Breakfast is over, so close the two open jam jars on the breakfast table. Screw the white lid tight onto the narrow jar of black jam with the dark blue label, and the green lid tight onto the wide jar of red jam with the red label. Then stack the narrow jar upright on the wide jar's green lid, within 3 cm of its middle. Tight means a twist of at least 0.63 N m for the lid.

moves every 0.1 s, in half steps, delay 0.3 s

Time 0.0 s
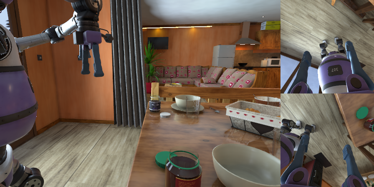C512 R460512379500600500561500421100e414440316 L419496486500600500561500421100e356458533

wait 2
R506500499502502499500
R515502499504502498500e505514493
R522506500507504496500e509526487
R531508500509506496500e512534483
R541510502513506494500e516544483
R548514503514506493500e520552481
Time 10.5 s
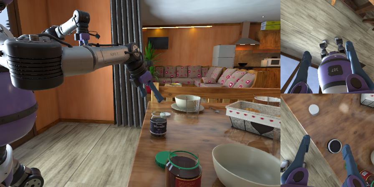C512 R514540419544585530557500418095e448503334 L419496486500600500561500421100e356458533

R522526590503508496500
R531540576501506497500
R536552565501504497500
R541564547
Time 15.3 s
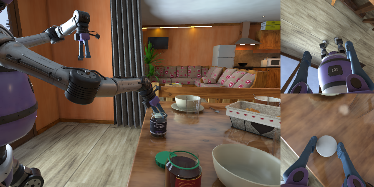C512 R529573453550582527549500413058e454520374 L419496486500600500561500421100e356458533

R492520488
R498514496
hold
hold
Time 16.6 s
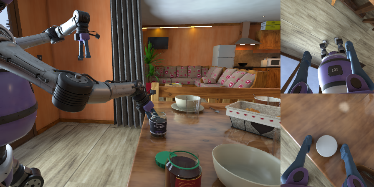C512 R521577443549583528549500413085e451522361 L419496486500600500561500421100e356458533

R481460489474466502500
R489470496464450504500
R498484501461442506500
R502492504461438508500
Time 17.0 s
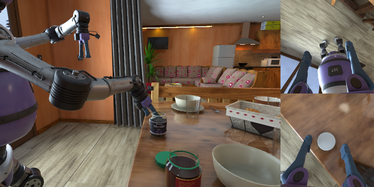C512 R517570441547584527555495417085e452519357 L419496486500600500561500421100e356458533

R503492505462436510500
R504492505465436510500
R504492505470434512500
R504492505473434513500
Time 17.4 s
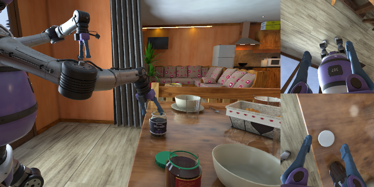C512 R517567441535592520582480447085e455513362 L419496486500600500561500421100e356458533

R504492505476432514500e510472557
R504492503478434515500
R505490502483438515500
R504492503486446513500
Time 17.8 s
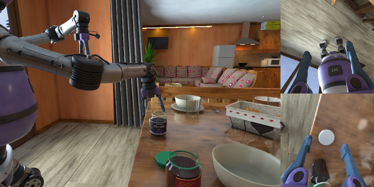C512 R518565442518598511598482499085e458509373 L419496486500600500561500421100e356458533

R503494501490460512500
R502498499495476507500
R501498502
hold
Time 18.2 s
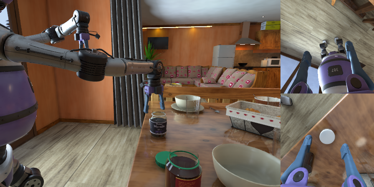C512 R519563443502600502587497548085e459504386 L419496486500600500561500421100e356458533

R500500500
hold
hold
R502520499
R502540499
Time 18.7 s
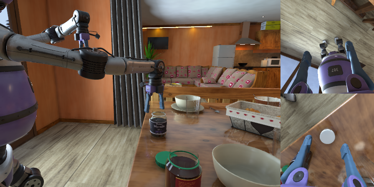C512 R519563443500600500584500554085e458503390 L419496486500600500561500421100e356458533

R503552501
R506554499
R504544500
R503530501
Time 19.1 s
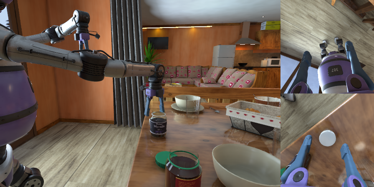C512 R519567443500600500584500554085e458504391 L419496486500600500561500421100e356458533

R500514500
R500504500
hold
hold
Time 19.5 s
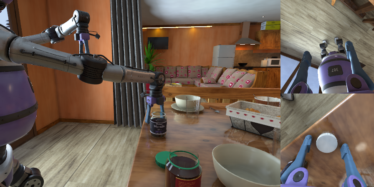C512 R520577443500600500584500554085e456508397 L419496486500600500561500421100e356458533

R501500502500500500460
R500500500500500500460
R498500501500500500460
R500500500
R500500500500500500460
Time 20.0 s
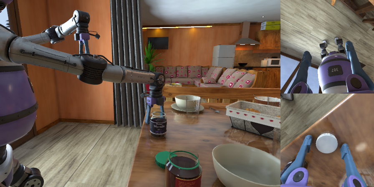C512 R520578443500600500584500554085e456508397 L419496486500600500561500421100e356458533

R500500500500500500490
R500500500500500500490
R500500500500500500490
hold
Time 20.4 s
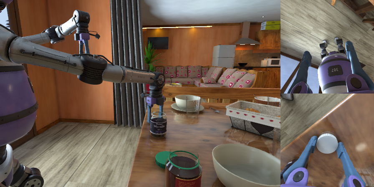C512 R520578443500600500584500554057e456508397 L419496486500600500561500421100e356458533

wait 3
R500474500
R502446499
R501418502
R498402505
R499392498498494501500e514452480
